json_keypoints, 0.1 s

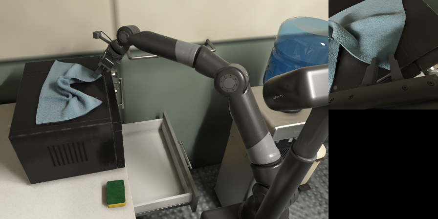R 616 546 1201, 20 60 -77, 95 -32 0, 26. Camera -358 540 1824, 73 -22 -65, -25 -97 4
{"arm": {"points": [591.5, 473.2, 1293.3, 594.2, 553.0, 1200.8, 637.7, 538.5, 1201.0]}}

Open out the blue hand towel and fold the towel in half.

{"arm": {"points": [591.4, 474.4, 1290.7, 595.6, 553.8, 1198.3, 636.3, 540.1, 1198.4]}}
